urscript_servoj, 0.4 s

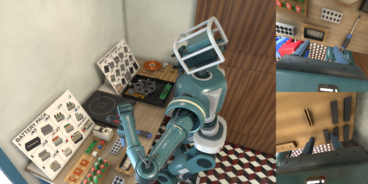R joints 85 103 -108 92 -90 67 -11, 268 -608 816, 0 0 -100, 1 -100 0, 53. L joints 63 81 -54 134 -86 100 52, 312 313 970, 0 -1 -100, 1 -100 1, 80. Torso joints 369. Base. Camera -57 912 1856, 34 -69 -64, -91 -41 -4
servoj([1.4876, 1.7913, -1.8932, 1.6066, -1.5700, 1.1656, -0.1986]) # right
rq_move(133) # right
servoj([1.0998, 1.4129, -0.9345, 2.3304, -1.5014, 1.7383, 0.9081]) # left
rq_move(70) # left
set_torso([0.369])
set_base([0.000, 0.000, 0.0000])

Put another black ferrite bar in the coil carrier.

servoj([1.4855, 1.7881, -1.8974, 1.6016, -1.5653, 1.1592, -0.2020]) # right
rq_move(225) # right
servoj([1.1014, 1.4090, -0.9340, 2.3304, -1.5011, 1.7422, 0.9117]) # left
